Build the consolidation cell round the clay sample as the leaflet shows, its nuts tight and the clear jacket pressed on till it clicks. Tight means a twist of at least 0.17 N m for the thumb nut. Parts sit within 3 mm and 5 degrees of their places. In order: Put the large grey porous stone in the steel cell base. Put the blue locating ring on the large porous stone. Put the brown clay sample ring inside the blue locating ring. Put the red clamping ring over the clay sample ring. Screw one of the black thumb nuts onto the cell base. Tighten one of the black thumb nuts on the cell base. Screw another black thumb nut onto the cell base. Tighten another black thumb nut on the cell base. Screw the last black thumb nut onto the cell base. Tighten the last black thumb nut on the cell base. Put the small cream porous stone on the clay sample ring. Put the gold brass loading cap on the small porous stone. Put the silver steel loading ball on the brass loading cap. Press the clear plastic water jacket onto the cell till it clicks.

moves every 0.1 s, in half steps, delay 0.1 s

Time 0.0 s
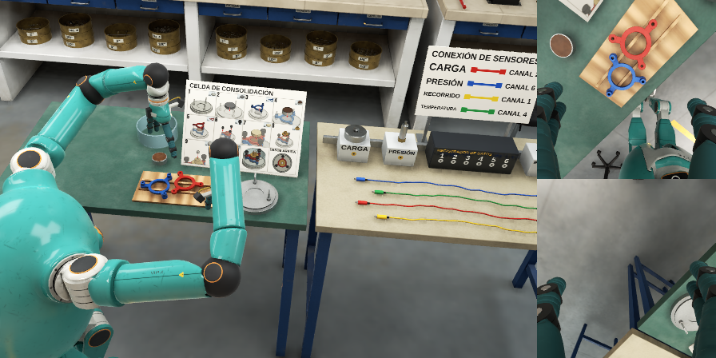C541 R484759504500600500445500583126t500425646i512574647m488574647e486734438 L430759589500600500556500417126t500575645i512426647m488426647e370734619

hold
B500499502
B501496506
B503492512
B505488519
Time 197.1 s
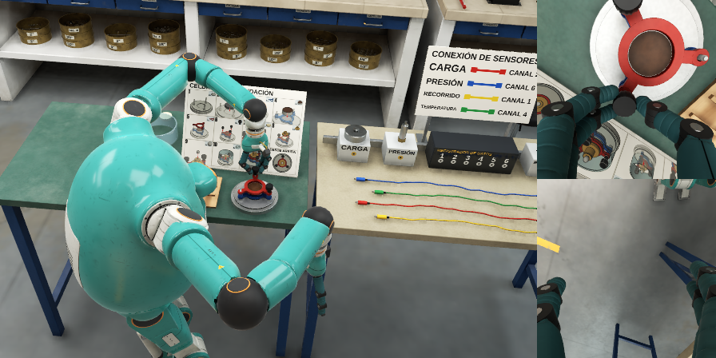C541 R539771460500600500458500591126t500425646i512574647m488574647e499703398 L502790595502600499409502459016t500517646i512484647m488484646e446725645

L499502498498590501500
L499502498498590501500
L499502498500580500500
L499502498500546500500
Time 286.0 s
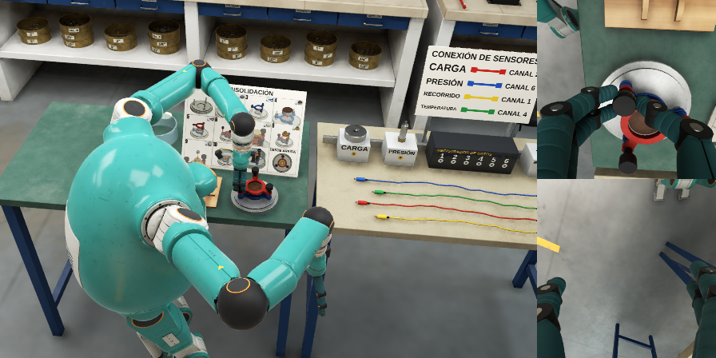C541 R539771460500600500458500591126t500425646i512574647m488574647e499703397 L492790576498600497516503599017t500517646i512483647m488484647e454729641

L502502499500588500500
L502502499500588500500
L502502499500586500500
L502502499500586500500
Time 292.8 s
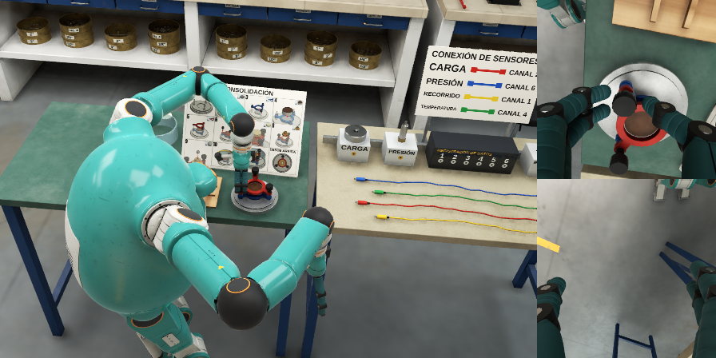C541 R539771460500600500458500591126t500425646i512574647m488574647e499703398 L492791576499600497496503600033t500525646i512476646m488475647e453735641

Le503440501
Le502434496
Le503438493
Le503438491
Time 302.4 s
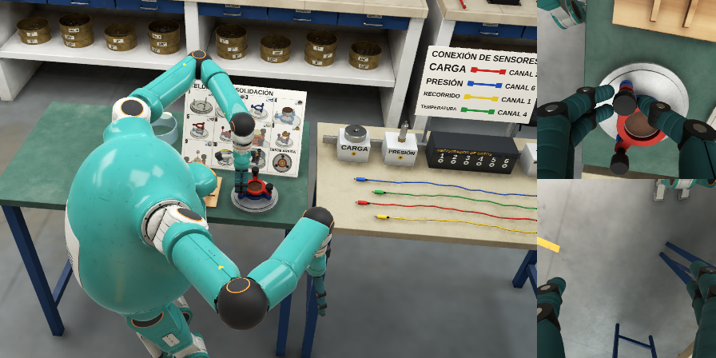C541 R539771460500600500458500591126t500425646i512574647m488574647e499703398 L492791576499600497496503600023t500520646i512480647m488480647e454720641

Lt500499500i500505500m500505500
Li500500499m500505500
Lt500497499i500502500m500501500
L500500500t500492498i500504499m500502499
Lt500489496i500506498m500503498
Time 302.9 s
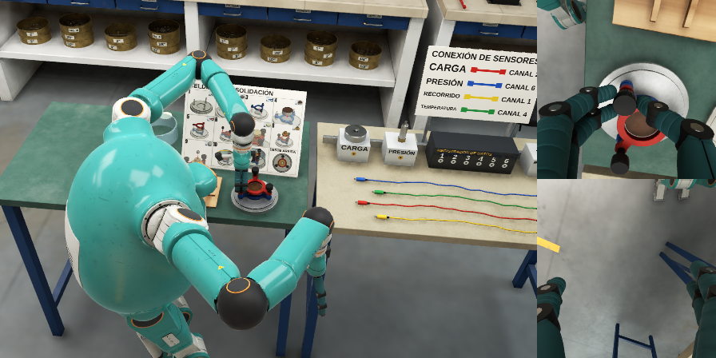C541 R539771460500600500458500591126t500425646i512574647m488574647e499703397 L492791576499600497496503600018t500518646i512482647m488484647e454720641

L500500500500506500500t500492497i500505498
L502500499500536500500
L503500498500568500500
L503500498500584500500
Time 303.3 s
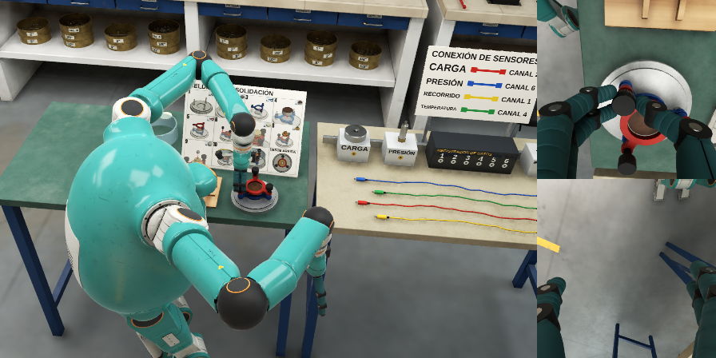C541 R539771460500600500458500591126t500425646i512574647m488574647e499703398 L492791576498600497515503599017t500517646i512482647m488484646e454720640

L502502499500586500500
L502502499500586500500t500492497i500506498m500504499
L502502499500588500500
L502502499500588500500i500507498m500505498
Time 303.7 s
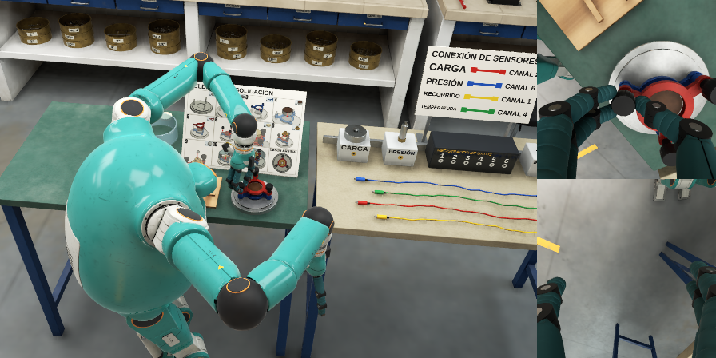C541 R539771460500600500458500591126t500425646i512574647m488574647e499703397 L492791575497600499572503570017t500516646i512482647m488483646e456721640

L501502497500588500500
L501502497500588500500t500492497m500506498
L502502499500586500500i500508498
L502500499499586498500
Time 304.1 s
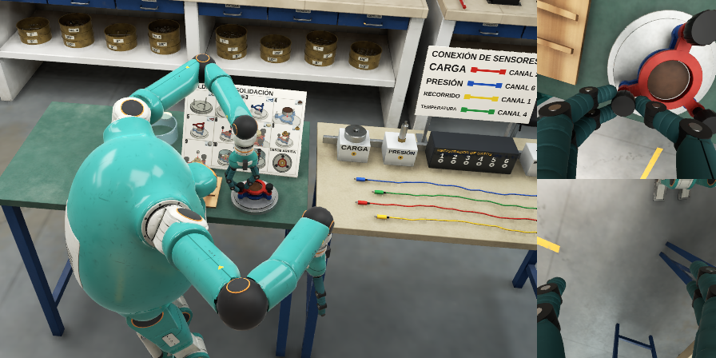C541 R538771460500600500458500591126t500425646i512574647m488574647e499703398 L493791575496600501599504511016t500516645i512482647m488484646e458722639

L500500500499588498500
L500502500500588500500
L502502499502586499500
L500500500500586500500
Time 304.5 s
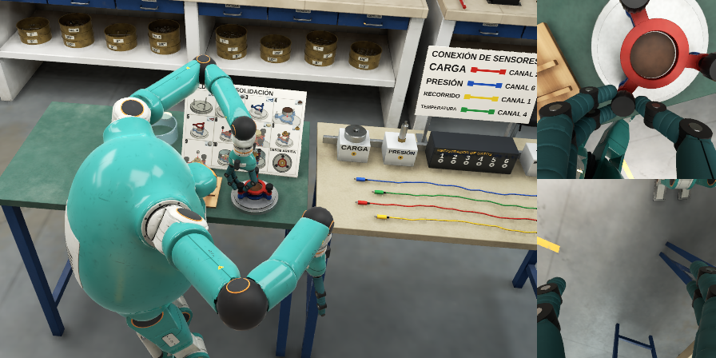C541 R538771460500600500458500591126t500425646i512574647m488574647e499703398 L492791574498600503585503448016t500516645i512482647m488483646e458723638

L500502500500588500500
L500502500499588498500
L501500502499588498500
L501500502500586500500
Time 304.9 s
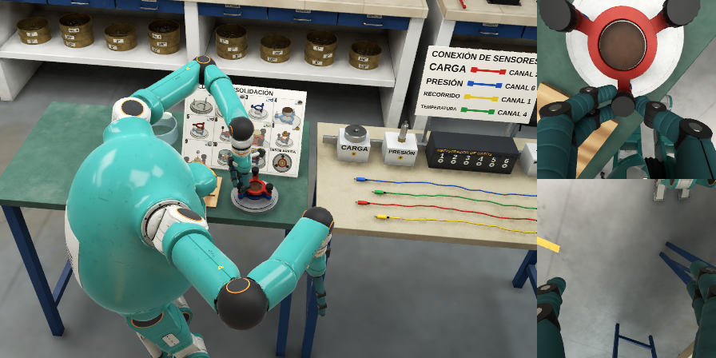C541 R538771460500600500458500591126t500425646i512574647m488574647e499703398 L492791574500600503536503407016t500516645i512482647m488483646e458723638

L503502501500586500500
L503502501500588500500
L501500502499588498500
L503500501499586498500
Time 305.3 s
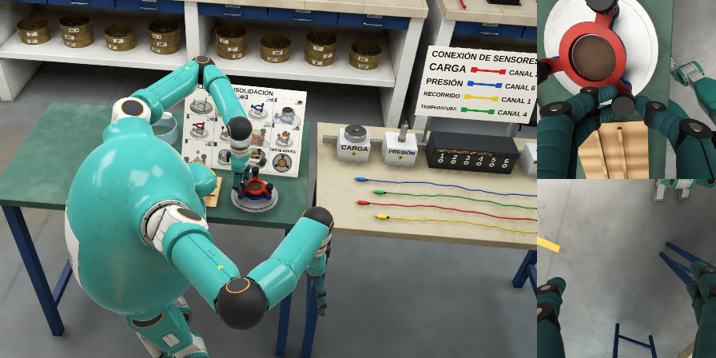C541 R538771460500600500458500591126t500425646i512574647m488574647e499703398 L491791574502600503471503404016t500516645i512482647m488483646e457724639

L503500501500586500500
L503500501500588500500
L503502501499588498500
L503500501499586498500
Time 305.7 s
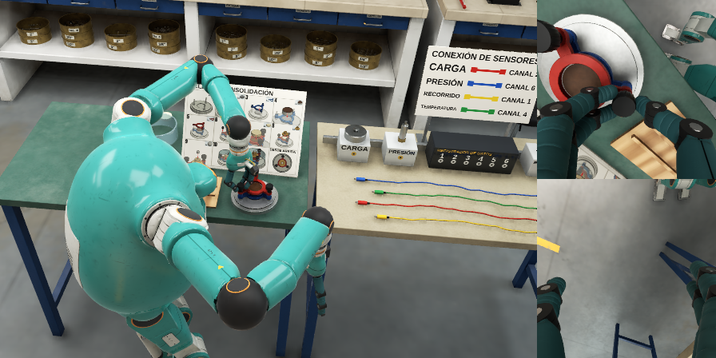C541 R538771460500600500458500591126t500425646i512574647m488574647e499703398 L491791575503600501419503442016t500516645i512483647m488484646e456724640

L503500501500586500500
L503500501500588500500
L504500499500588500500
L504502499500588500500
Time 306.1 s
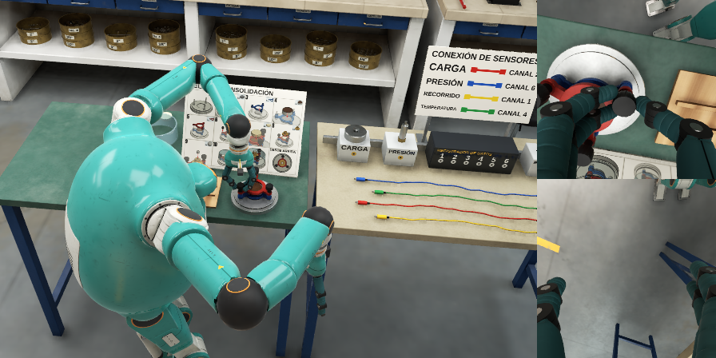C541 R538771460500600500458500591126t500425646i512574647m488574647e499703398 L491791575503600499400503504016t500517646i512483647m488484646e454724641

L503500501500588500500
L503500501498586501500
L502502499498570501500
L502500499499536498500
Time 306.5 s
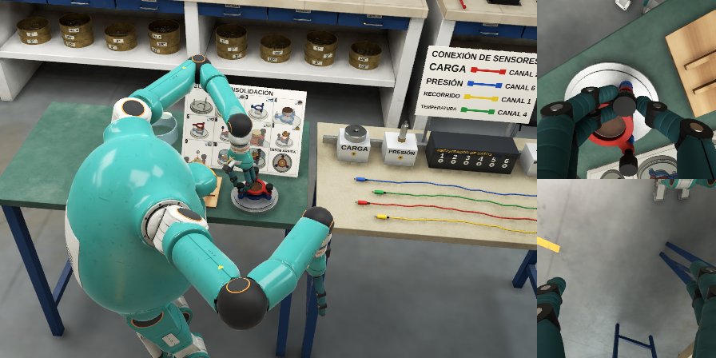C541 R538771460500600500458500591126t500425646i512574647m488574647e499703397 L491791576501600497422503563016t500517646i512483647m488485646e454725641

hold
L502502499500500500500
hold
hold
L501500497500456500500t500492498i500505498m500504499
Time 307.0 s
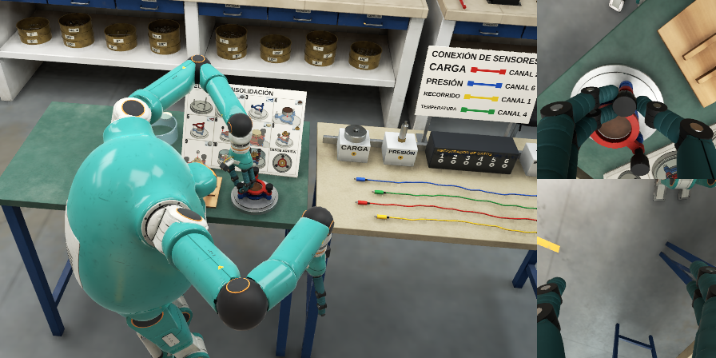C541 R538771460500600500458500591126t500425646i512574647m488574647e499703397 L491791576501600497429503570016t500517646i512483647m488485646e453725642

L499500496500412500500t500496499i500502499m500502499
L499500496500396500500t500501500i500499500m500499500e503496498
L499500496500394500500t500502500i500498500m500498500
L501500494499392498500t500503500i500497500m500497500
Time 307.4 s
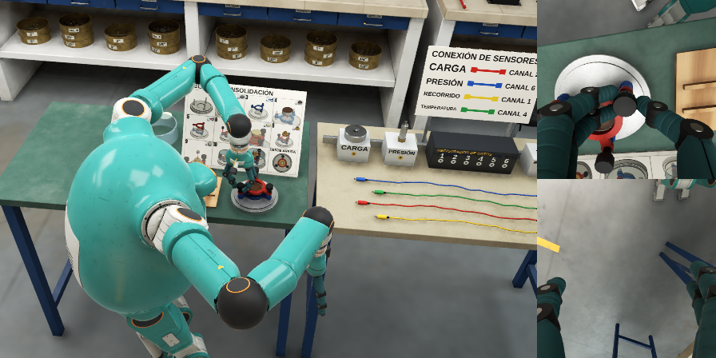C541 R538771460500600500458500591126t500425646i512574647m488574647e499703398 L491791575503600499401503517018t500519646i512483647m488483646e454725641

L501502497500394500500t500503500i500495500m500496500
L502500499500396500500t500506499i500494500m500493500
L503500498500396500500i500495500e508498494
L503500498500394500500m500496500
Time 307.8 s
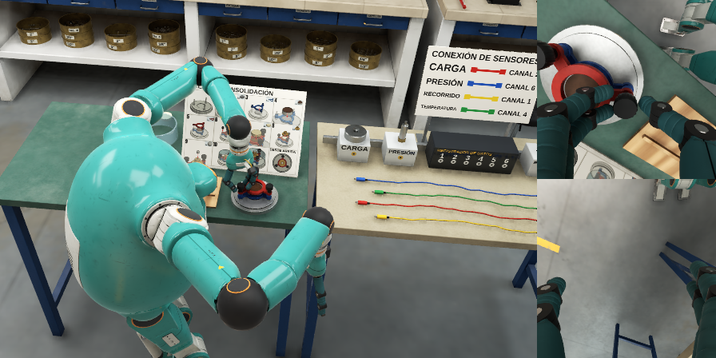C541 R539771460500600500458500591126t500425646i512574647m488574647e499703397 L491791575503600501419503441028t500523646i512478647m488478646e455726640

L502500499500394500500
L502500499500396500500
L502500499500396500500
L502500499500396500500
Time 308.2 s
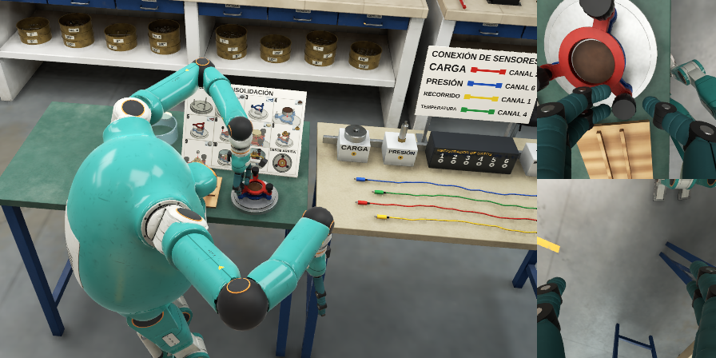C541 R539771460500600500458500591126t500425646i512574647m488574647e499703397 L492791574502600503485503401033t500526645i512476647m488476646e457726639

L503502501500396500500e506498498
L503502501500396500500
L501500502500394500500
L501498502500394500500
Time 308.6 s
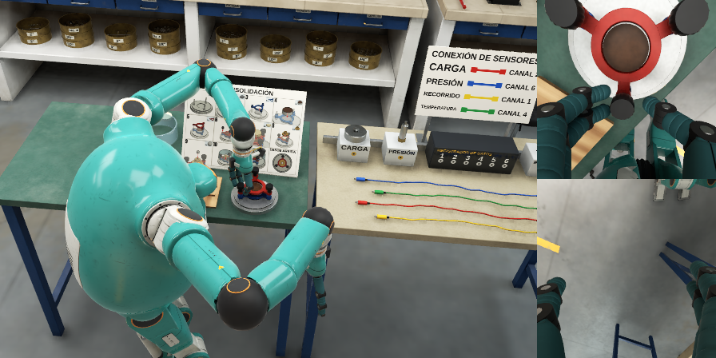C541 R539771460500600500458500591126t500425646i512574647m488574647e499703398 L492791574499600503559503420033t500526645i512476647m488476646e458727639

L502500503500396500500
L501500502500396500500
L501500502500396500500e497498502
L499500503500396500500
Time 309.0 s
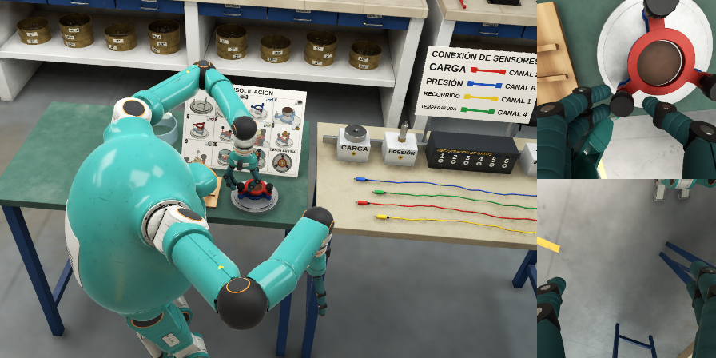C541 R539771460500600500458500591126t500425646i512574647m488574647e499703398 L493791575497600501599503486033t500526645i512476647m488476646e458728639

L499500503500396500500
L499500503500396500500
L499500503501394502500
L498500501501394502500
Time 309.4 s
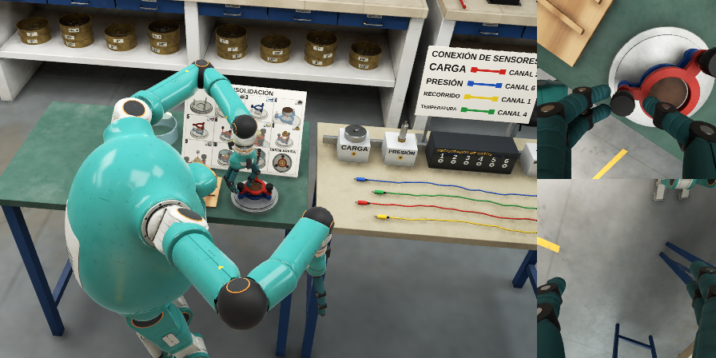C541 R539771460500600500458500591126t500425646i512574647m488574647e499703398 L493791575497600499580503560033t500526645i512476647m488476646e456728640

L498500501500396500500e491496504
L497500502500396500500
L497500502500404500500
L498502501500440500500
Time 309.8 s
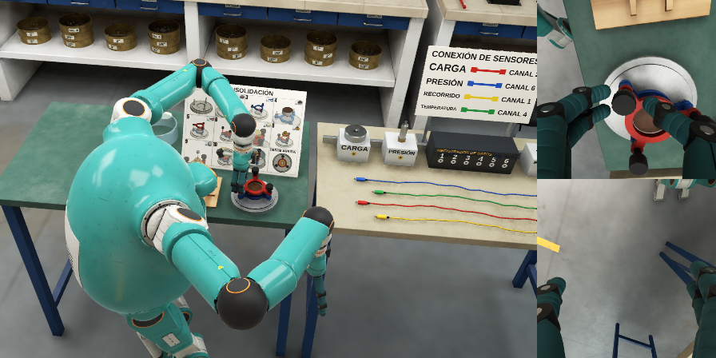C541 R538771460500600500458500591126t500425646i512574647m488574647e499703397 L492791576498600497514503599033t500526645i512476647m488476646e454728641

L500500500500478500500
hold
hold
L499498498t500497500i500504500m500503500
L499494498t500496500i500505500m500504500
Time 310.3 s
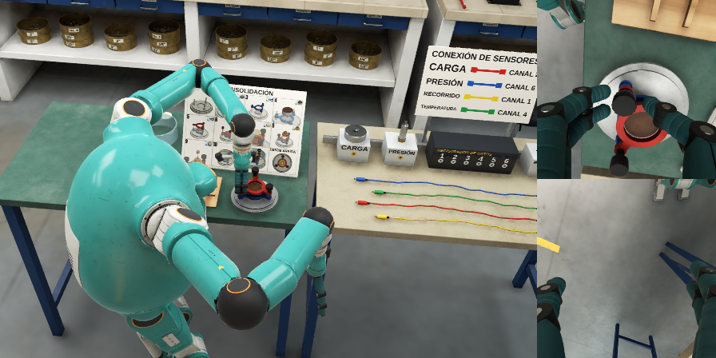C541 R539771460500600500458500591126t500425646i512574647m488574647e499703397 L492791576499600497496503600033t500526645i512476647m488476646e454728641

Lt500496500i500505500
Lt500496500i500505500m500504500
Lt500496500i500505500m500504500
Lt500496500i500505500m500504500
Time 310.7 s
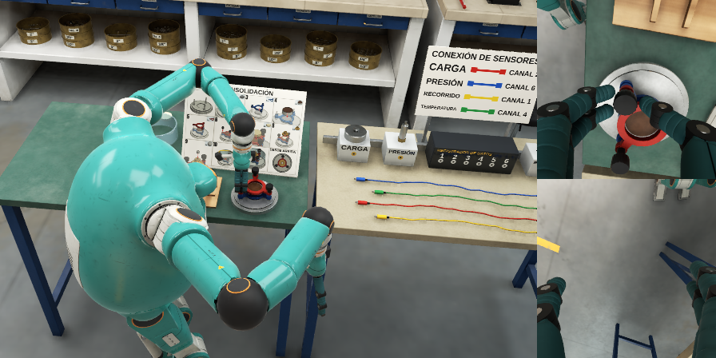C541 R539771460500600500458500591126t500425646i512574647m488574647e499703397 L492790576499600497496503600025t500522645i512481647m488479646e454728641

L499500498t500496500i500505500m500504500
Lt500501500i500500499m500504500
L500500500m500504500
Li500499499m500504500
L500500500500506500500t500496499i500504499m500501499
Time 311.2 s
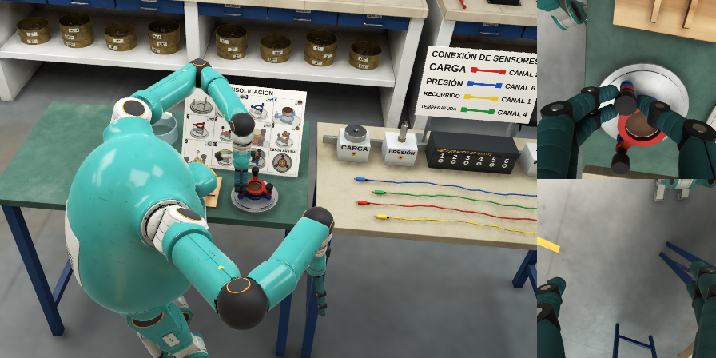C541 R539771460500600500458500591126t500425646i512574647m488574647e499703397 L492790575499600497497503600020t500520645i512483647m488484647e454728641

L500502500500536500500t500494499i500505499m500502499
L501502502500568500500t500495499m500501499
L503502501500584500500m500502499
L502502499500588500500t500496499i500505499m500503499
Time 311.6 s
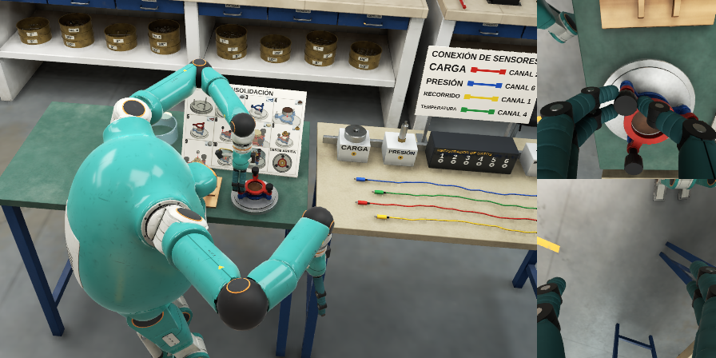C541 R539771460500600500458500591126t500425646i512574647m488574647e499703397 L492790575498600497523503597018t500519645i512484646m488485646e454728641

L502502499500588500500t500495499i500506499m500504499
L502500499500586500500t500494498
L502500499500586500500t500493498i500507498m500505499
L503502498500588500500
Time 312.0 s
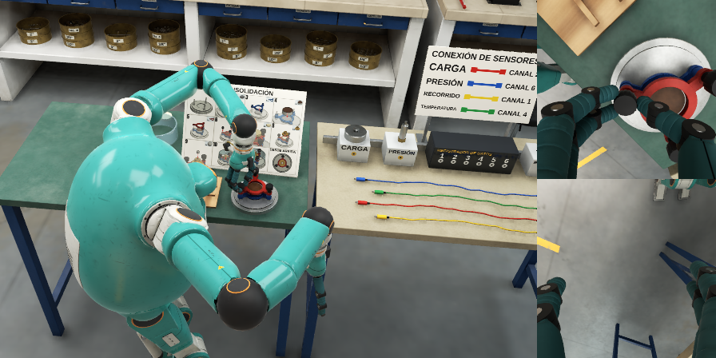C541 R538771460500600500458500591126t500425646i512574647m488574647e499703397 L492790575496600499578503563017t500518645i512484647m488485646e456729640

L503502498499588498500m500505498
L502500499499588498500i500508497
L501500497500588500500
L501502497500588500500
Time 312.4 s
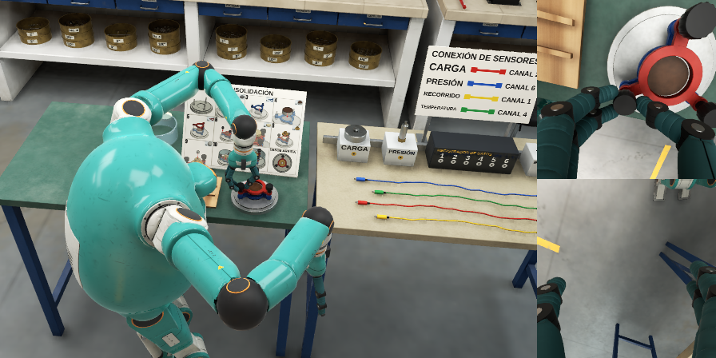C541 R538771460500600500458500591126t500425646i512574647m488574647e499703397 L492791575497600501600503502016t500518645i512483647m488485646e457729639

L502502499499586498500t500495498m500503499
L502502499499586498500t500494498i500510497
L503500501500572500500
L503500501500550500500t500495498
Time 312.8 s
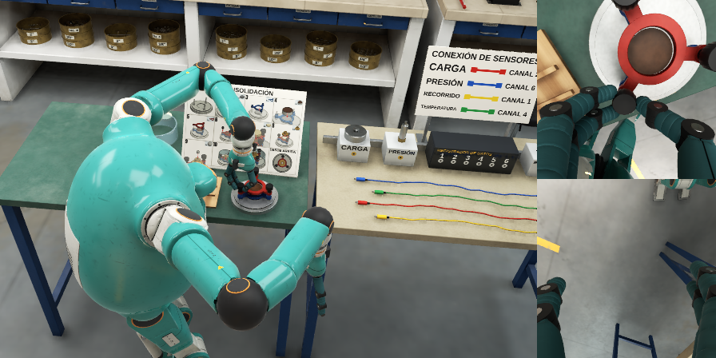C541 R538771460500600500458500591126t500425646i512574647m488574647e499703397 L492791574498600502581503441016t500517645i512482647m488486646e458729639

L503502501502534499500
L503500501500494500500
L503500501
hold
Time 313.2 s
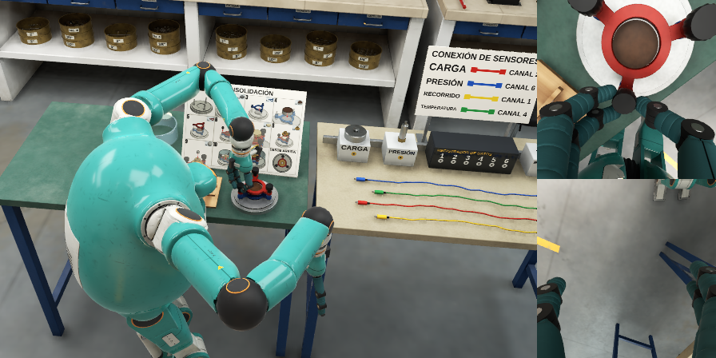C541 R538771460500600500458500591126t500425646i512574647m488574647e499703397 L491791574498600503567504425015t500517645i512482647m488487645e458729638

hold
Lm500501500
Lt500496499i500508498m500500501
L504498502t500499499i500503499m500501500
L505498504t500501500i500499500m500499500
Lt500502500i500498500m500498500
Lt500503500i500497500m500496500
Lt500503500
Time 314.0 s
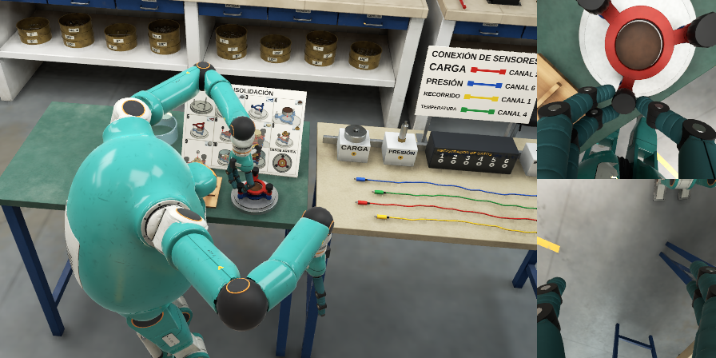C541 R538771460500600500458500591126t500425646i512574647m488574647e499703397 L492791574498600503569503427019t500519645i512480647m488485646e458729639

Lt500502500m500498499
L501500502t500497500i500507499m500499500
hold
Lm500499500
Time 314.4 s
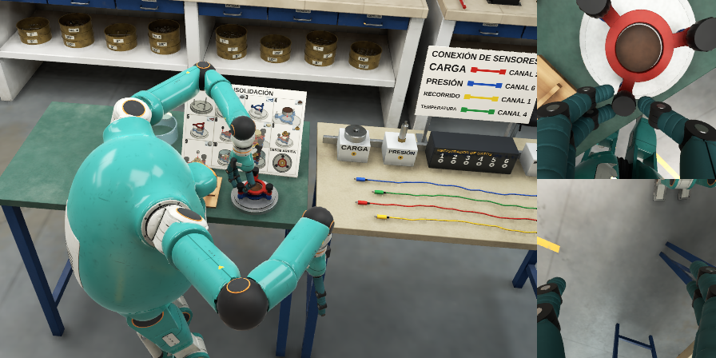C541 R539771460500600500458500591126t500425646i512574647m488574647e499703397 L492791575498600503569503428021t500519645i512481647m488482646e458729639

Lt500496501i500501500m500499501
Lt500496499i500505498m500503499
Lt500487494i500512495m500511496
Lt500479489i500520492m500518493
Lt500477488i500521491m500518493
Lt500480490i500519492m500515494
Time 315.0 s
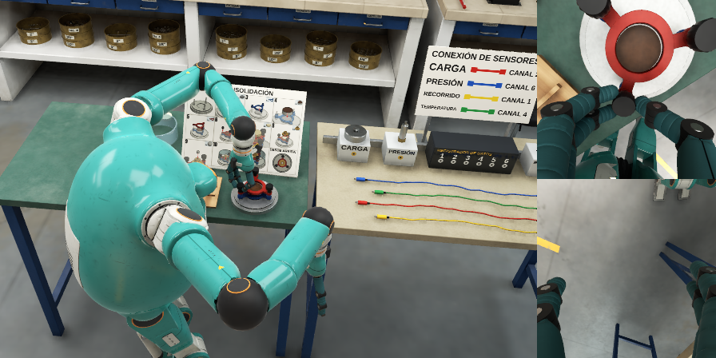C541 R539771460500600500458500591126t500425646i512574647m488574647e499703397 L492791575498600503569503428015t500516644i512484646m488484645e458729639

Lt500485494i500514495m500511497
hold
Lt500484493
Lm500511496
hold
L500498500500504500500
L500498500500508500500
L500500500500508500500
L500500500500510500500t500482491i500516493m500513495
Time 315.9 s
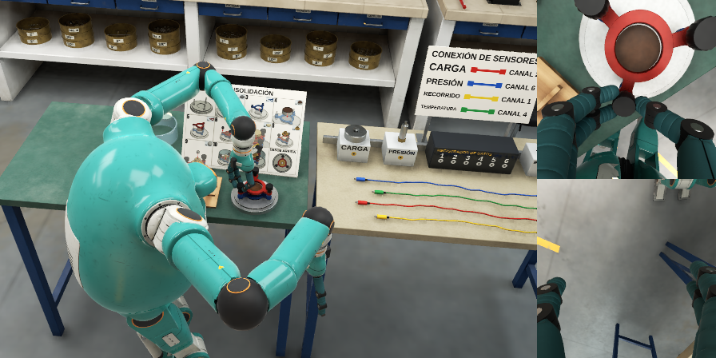C541 R539771460500600500458500591126t500425646i512574647m488574647e499703397 L492791575498600503567504426015t500516645i512484647m488484646e458729639

L500500500500510500500t500479490i500518492m500515494
L500500500500510500500t500477488i500520491m500516493
L500498500500510500500i500520492
L498498501500510500500
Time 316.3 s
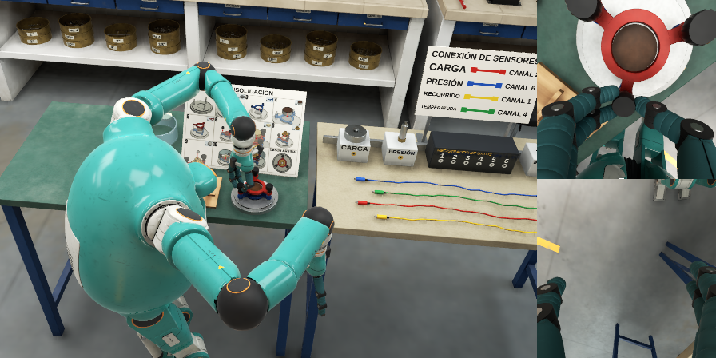C541 R539771460500600500458500591126t500425646i512574647m488574647e499703397 L492791575498600503562504422014t500516645i512485646m488484646e458729639

Lm500516494
L498498501500504500500
L498498501500504500500
L498498501500504500500
